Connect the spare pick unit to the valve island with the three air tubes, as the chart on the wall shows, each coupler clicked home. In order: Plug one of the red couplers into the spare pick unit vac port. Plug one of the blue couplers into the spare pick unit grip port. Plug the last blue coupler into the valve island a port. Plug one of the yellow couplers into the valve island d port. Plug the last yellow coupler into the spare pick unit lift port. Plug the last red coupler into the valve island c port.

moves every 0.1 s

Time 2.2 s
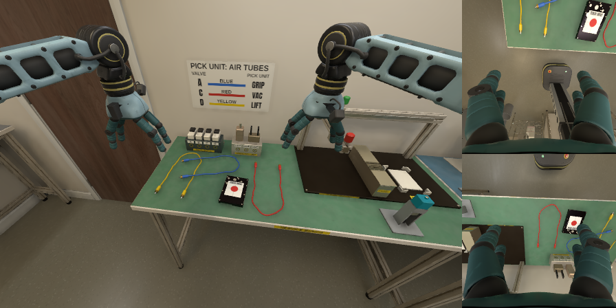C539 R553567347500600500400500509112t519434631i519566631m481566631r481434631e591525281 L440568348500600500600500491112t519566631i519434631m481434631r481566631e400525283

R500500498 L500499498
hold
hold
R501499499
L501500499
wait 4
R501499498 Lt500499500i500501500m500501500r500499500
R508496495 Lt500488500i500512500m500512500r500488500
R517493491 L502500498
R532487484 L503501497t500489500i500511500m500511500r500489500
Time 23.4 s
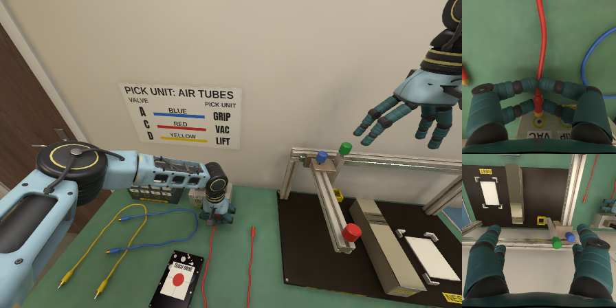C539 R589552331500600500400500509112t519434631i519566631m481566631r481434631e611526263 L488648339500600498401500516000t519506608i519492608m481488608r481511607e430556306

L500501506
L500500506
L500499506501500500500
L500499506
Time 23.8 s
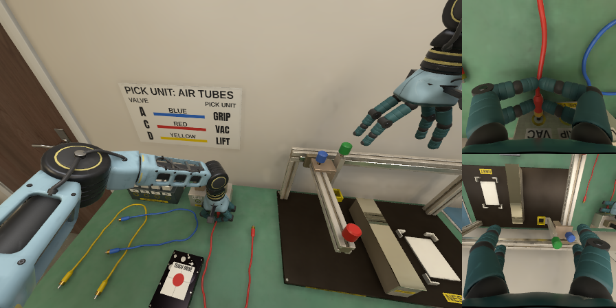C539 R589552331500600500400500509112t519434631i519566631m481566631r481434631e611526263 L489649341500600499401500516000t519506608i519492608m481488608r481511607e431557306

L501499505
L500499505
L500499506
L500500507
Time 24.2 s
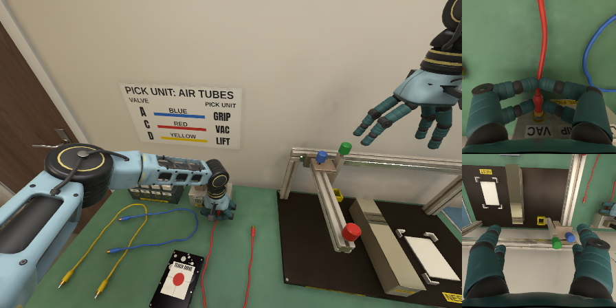C539 R589552331500600500400500509112t519434631i519566631m481566631r481434631e611526264 L489648343500600499401500516000t519506608i519492608m481488608r481511607e432558307

L501500508
L501500509
L501500510
L501500511
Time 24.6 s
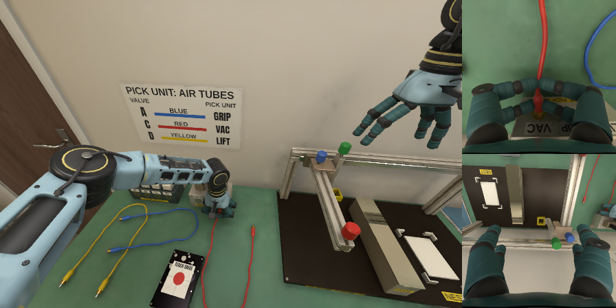C539 R589552332500600500400500509112t519434631i519566631m481566631r481434631e611526264 L489649346500600499401500516000t519506608i519492608m481488607r481511607e433559307

L501500510
hold
L500501501
L500500501
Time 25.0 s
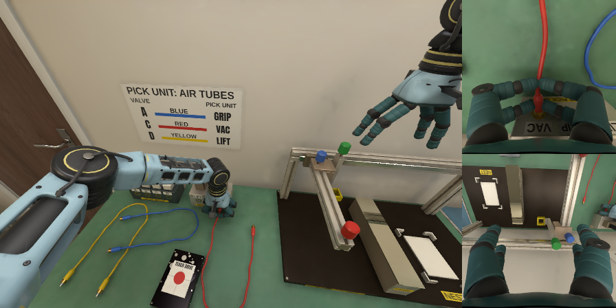C539 R589552332500600500400500509112t519434631i519566631m481566631r481434631e611526265 L489649346500600500401500516000t519506608i519492608m481488607r481511607e434559308

hold
hold
hold
L500500502
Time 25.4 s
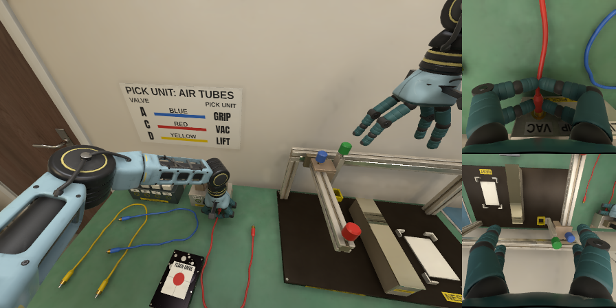C539 R589552332500600500400500509112t519434631i519566631m481566631r481434631e611526264 L489649345500600500401500516000t519506608i519492608m481488607r481511607e433559307

hold
L500500500499500501500
L499500497498500501500
L499500496
L499500496
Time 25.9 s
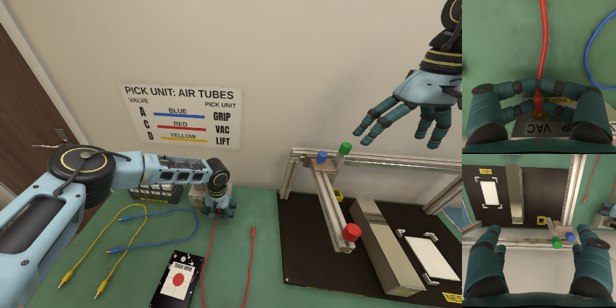C539 R589553331500600500400500509112t519434631i519566631m481566631r481434631e611526263 L489648344500600499401500516000t519506608i519492608m481488607r481511607e433559306

hold
hold
L499500497500500500500
Lt500492493i500513489m500513490r500487490
L500500498t500503497i500501496m500503496r500498496
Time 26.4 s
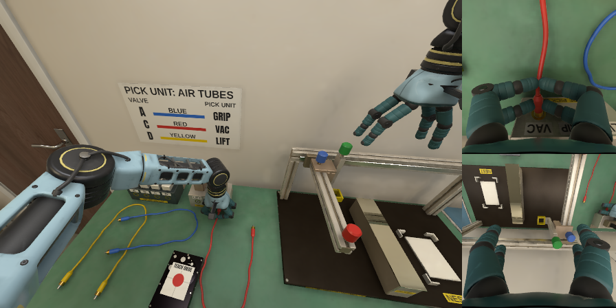C539 R589553331500600500400500509112t519434631i519566631m481566631r481434631e611525263 L489648344500600498401500516000t519506608i519492608m481488608r481511607e432558306

L500499498t500513500i500489500m500493501r500508501
L500494498t500515501i500485501m500490502r500511502
L498488498t500513502i500485502m500489502r500511502
L494479497500498500500t500506501i500492501m500494501r500507501
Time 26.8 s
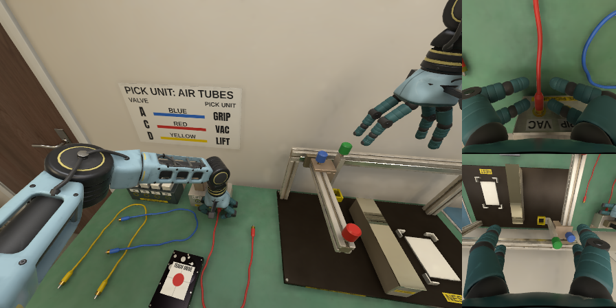C539 R589552331500600500400500509112t519434631i519566631m481566631r481434631e611526263 L489646344500600498401500516027t519522609i519479609m481478609r481521609e432558306

L488475496500494500500t500501500i500498500r500502500
L472478492500484500500e473481494
L455486488500473500500i500501500m500501500r500499500
L437493485500460500500
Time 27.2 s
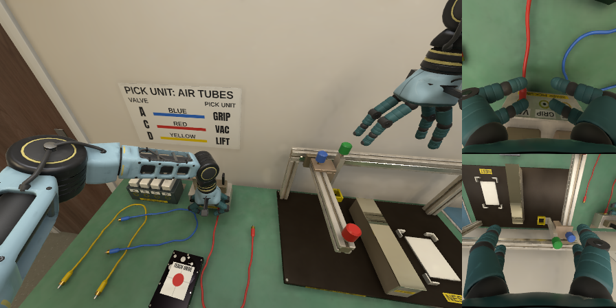C539 R589553331500600500400500509112t519434631i519566631m481566631r481434631e611526263 L479640341500600499400500496028t519522609i519478609m481478609r481522609e424552304

L425497484499450500500
L417499486499444500500
L415500489499441500500
L413500493499440500500
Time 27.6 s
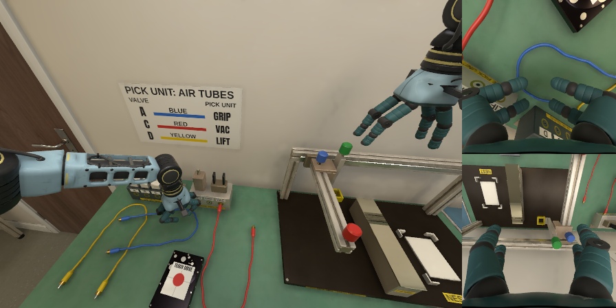C539 R589552331500600500400500509112t519434631i519566631m481566631r481434631e611526263 L457639338501600499416500446028t519522609i519478609m481478609r481522609e404550295

L413500498499440500500
L413500503499440500500
L414500507499441500500e468512465
L419501511499443501500e477512472
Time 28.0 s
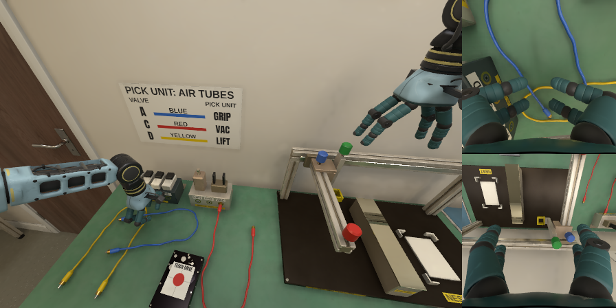C539 R589552331500600500400500509112t519434631i519566631m481566631r481434631e611526263 L426639339503600499477500403028t519522609i519478609m481478609r481522609e389552281

L425503514499447501500e486510482
L442507513500458501500
L459510511500471501500
L477509506501483501500
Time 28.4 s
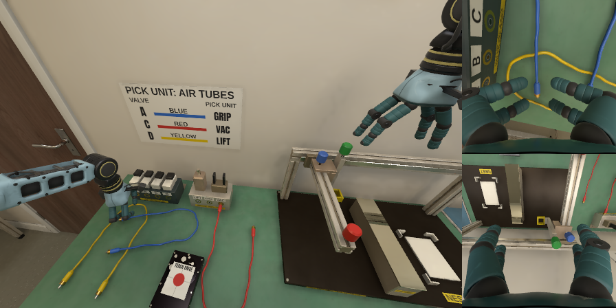C539 R589552331500600500400500509112t519434631i519566631m481566631r481434631e611526263 L408642343503600500522499402028t519522609i519478609m481478609r481522609e386555276

L489505503501492501500
hold
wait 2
L501499499
hold
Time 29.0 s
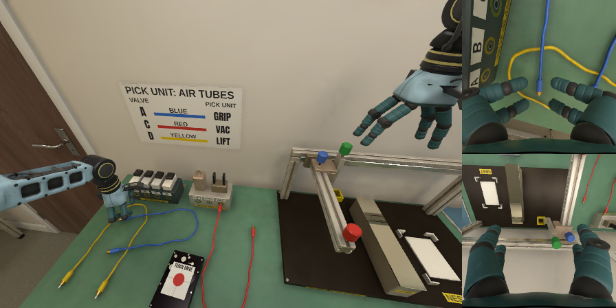C539 R589552331500600500400500509112t519434631i519566631m481566631r481434631e611526263 L406643344502600500526500403028t519522609i519478609m481478609r481522609e386556276

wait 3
L501499498
hold
L501499499
L501499499
hold
hold
L499507498500502500500
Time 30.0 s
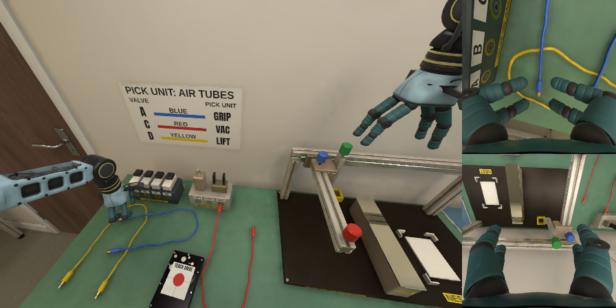C539 R589553331500600500400500509112t519434631i519566631m481566631r481434631e611526263 L406643344502600500526500403028t519522609i519478609m481478609r481522609e386556276

L498516497500503500500
L498525497500504500500
L498530497500504500500
L499529498
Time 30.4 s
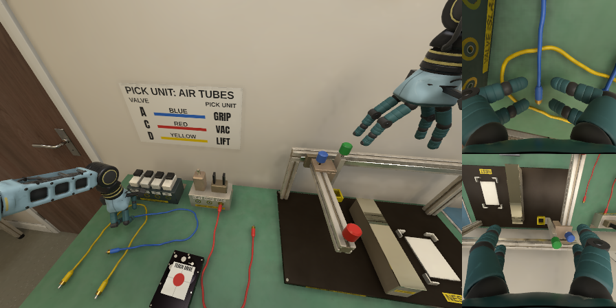C539 R589552331500600500400500509112t519434631i519566631m481566631r481434631e611526263 L406651343502600500522499402028t519522609i519478609m481478609r481522609e387558278

L499524498
L500517499
L500511498501500500500t500495500i500505500m500505500r500495500
hold
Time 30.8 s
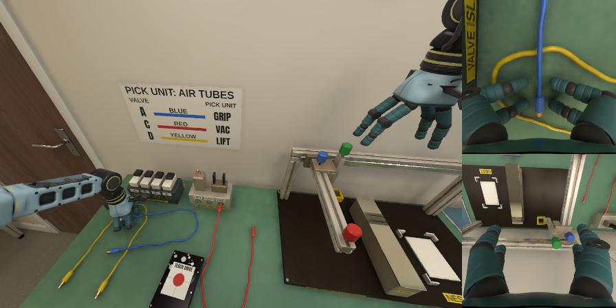C539 R589553331500600500400500509112t519434631i519566631m481566631r481434631e611526263 L405656344502600500521500402023t519520609i519480609m481480609r481520609e388561280

Lt500495500
Lt500495500i500505500m500504500r500496500
Lt500495500i500505500m500504500r500496500
Lt500495501m500504501r500496501
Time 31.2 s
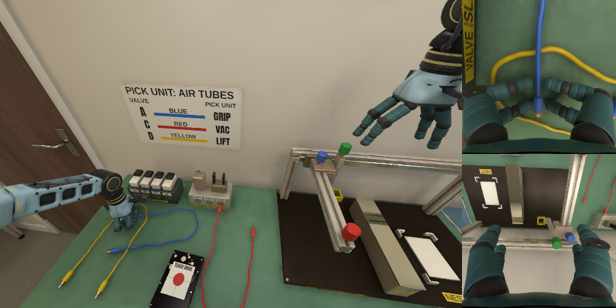C539 R589553331500600500400500509112t519434631i519566631m481566631r481434631e611526264 L405657344502600500521500402011t519513609i519486609m481484608r481516608e388561280

Lt500495500i500505500m500504501r500496501
Lt500495500i500505500m500504501r500496501
Lt500495500m500504501r500496501
Lt500495500i500505501m500499501r500501501
Lt500494499i500505500
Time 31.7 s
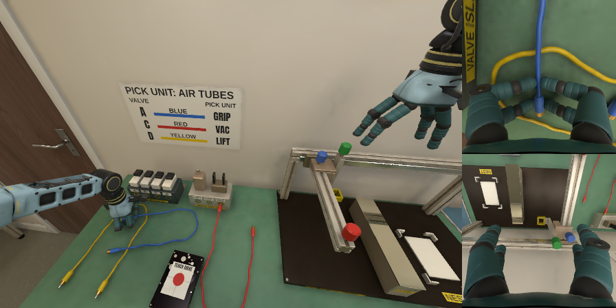C539 R589553331500600500400500509112t519434631i519566631m481566631r481434631e611526264 L405656344502600501521500402003t519509610i519489610m481487609r481514609e388561280

Lt500497497i500504497m500504498r500496498
Lt500492493i500512491m500512492r500488492
Lt500488489i500518484m500518486r500482486
Lt500487489i500519484m500518485r500482485
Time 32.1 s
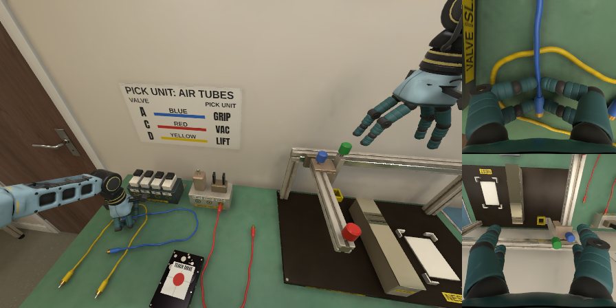C539 R589553331500600500400500509112t519434631i519566631m481566631r481434631e611526264 L405657344503600500521500402002t519508609i519490609m481489608r481513608e388561280

Li500518484
hold
hold
L499495500
L500487499
